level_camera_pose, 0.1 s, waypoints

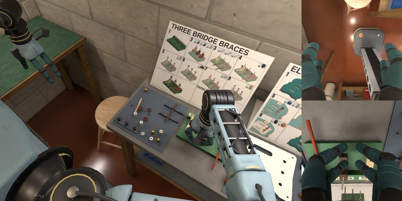R 189 629 295, 0 100 0, -85 0 52, 13, tips 19 -15 131, 19 15 131, -19 15 131, -19 -15 131. L -392 506 500, 0 100 0, 86 0 -52, 112, tips 19 66 131, 19 -66 131, -19 -66 131, -19 66 131. Base. Camera 1553, 2 81 59, 100 -2 0
R547657324500600500415500552013t500500500i500500500m500500500r500500500 L402626375500600500586500448112t500500500i500500500m500500500r500500500 B500500500

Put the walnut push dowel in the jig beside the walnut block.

R539656334499600500415499552013t500501500i500499500m500499500
